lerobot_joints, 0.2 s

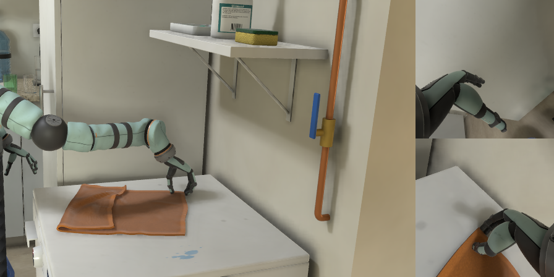R joints 53 41 -36 58 58 -68 52, 653 -339 863, -4 0 -100, 98 -21 -4, 29, tips 13 18 104, 18 60 105, 4 60 105. L joints -35 15 -13 133 17 -65 30, 236 239 762, 0 0 -100, -100 0 0, 81, tips 13 10 103, 18 -89 104, 3 -89 105. Torso joints 280. Camera 156 -1658 1390, 39 89 -25, 92 -39 6
{"right_j1.pos": 52.7, "right_j2.pos": 41.2, "right_j3.pos": -36.3, "right_j4.pos": 58.1, "right_j5.pos": 58.0, "right_j6.pos": -68.1, "right_j7.pos": 51.9, "right_grip.pos": 36, "right_thumb_x.pos": 12.8, "right_thumb_y.pos": 18.3, "right_thumb_z.pos": 104.2, "right_index_x.pos": 17.8, "right_index_y.pos": 60.4, "right_index_z.pos": 105.1, "right_middle_x.pos": 3.6, "right_middle_y.pos": 60.1, "right_middle_z.pos": 104.9, "left_j1.pos": -34.7, "left_j2.pos": 15.1, "left_j3.pos": -13.0, "left_j4.pos": 133.4, "left_j5.pos": 17.1, "left_j6.pos": -65.1, "left_j7.pos": 30.4, "left_grip.pos": 100, "left_thumb_x.pos": 12.7, "left_thumb_y.pos": 10.2, "left_thumb_z.pos": 103.3, "left_index_x.pos": 17.8, "left_index_y.pos": -89.0, "left_index_z.pos": 104.3, "left_middle_x.pos": 3.5, "left_middle_y.pos": -89.5, "left_middle_z.pos": 105.3, "t1.pos": 280.1}

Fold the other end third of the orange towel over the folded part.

{"right_j1.pos": 52.2, "right_j2.pos": 41.3, "right_j3.pos": -36.4, "right_j4.pos": 58.7, "right_j5.pos": 57.8, "right_j6.pos": -68.0, "right_j7.pos": 52.3, "right_grip.pos": 27, "right_thumb_x.pos": 12.9, "right_thumb_y.pos": 22.3, "right_thumb_z.pos": 104.2, "right_index_x.pos": 17.8, "right_index_y.pos": 56.5, "right_index_z.pos": 105.1, "right_middle_x.pos": 3.7, "right_middle_y.pos": 56.0, "right_middle_z.pos": 104.9, "left_j1.pos": -34.6, "left_j2.pos": 15.1, "left_j3.pos": -13.0, "left_j4.pos": 133.4, "left_j5.pos": 17.1, "left_j6.pos": -65.2, "left_j7.pos": 30.4, "left_grip.pos": 100, "left_thumb_x.pos": 12.7, "left_thumb_y.pos": 10.2, "left_thumb_z.pos": 103.3, "left_index_x.pos": 17.8, "left_index_y.pos": -89.0, "left_index_z.pos": 104.3, "left_middle_x.pos": 3.5, "left_middle_y.pos": -89.4, "left_middle_z.pos": 105.3, "t1.pos": 280.0}
